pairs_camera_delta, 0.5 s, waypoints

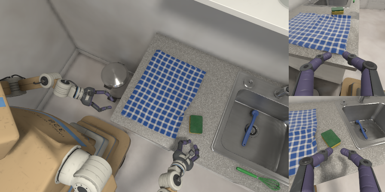R 218 224 884, 52 -38 76, 75 64 -19, 16, tips 0 -17 146, 0 16 147. L -175 37 983, 83 31 46, -18 94 -29, 24, tips 0 21 146, 0 -20 147. Camera 1956, 1 -29 -96

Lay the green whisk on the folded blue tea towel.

R: position x=+47 y=+21 z=-27 rotation rx=+0.4 ry=+6.8 rz=+17.4 grip=+10 thumb thumb_x=+0 thumb_y=-4 thumb_z=+0 index index_x=+0 index_y=+5 index_z=+0 | L: position x=-39 y=-45 z=-17 rotation rx=+0.1 ry=+0.1 rz=-5.9 grip=+26 thumb thumb_x=+0 thumb_y=+16 thumb_z=+0 index index_x=+0 index_y=-16 index_z=+0
